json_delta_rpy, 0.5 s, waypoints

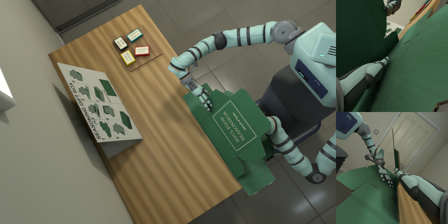R 564 -201 936, -18 39 -90, 7 92 38, 24, tips 47 87 62, 24 118 84, 3 129 85. L 524 -2 843, 29 -14 -95, -85 41 -32, 25, tips 47 -87 62, 22 -120 82, 3 -129 85. Base. Camera 869 200 2190, -10 -33 -94, -86 51 -9

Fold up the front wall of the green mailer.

{"right": {"position": {"x": 77.1, "y": 12.4, "z": 10.0}, "rotation": {"roll": 8.3, "pitch": -3.5, "yaw": -7.1}, "grip": 0.23, "thumb": {"thumb_x": -3.4, "thumb_y": 1.3, "thumb_z": 0.2}, "index": {"index_x": -0.3, "index_y": -7.4, "index_z": 6.5}, "middle": {"middle_x": 0.2, "middle_y": -0.5, "middle_z": 0.4}}, "left": {"position": {"x": 0.4, "y": 1.4, "z": -10.1}, "rotation": {"roll": 1.2, "pitch": 2.9, "yaw": -0.2}, "grip": 0.12, "thumb": {"thumb_x": -0.4, "thumb_y": 0.5, "thumb_z": 0.1}, "index": {"index_x": -0.3, "index_y": 9.5, "index_z": 8.8}, "middle": {"middle_x": -0.1, "middle_y": 15.0, "middle_z": 14.0}}, "base": {"forward": -0.4, "left": 0.4, "turn_left": 0.0}}
